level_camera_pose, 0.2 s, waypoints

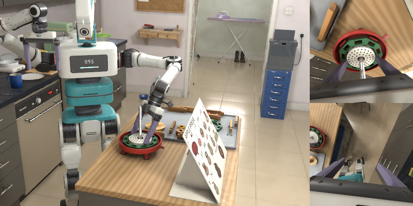R -512 419 1555, 0 100 0, -100 0 7, 128. L -55 724 1462, -38 90 -24, 53 0 -85, 109. Base. Camera 1679, 1 35 94, 100 -2 0
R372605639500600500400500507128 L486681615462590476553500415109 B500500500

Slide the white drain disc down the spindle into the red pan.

R372605639500600500400500506128 L486681615463590476555500416116
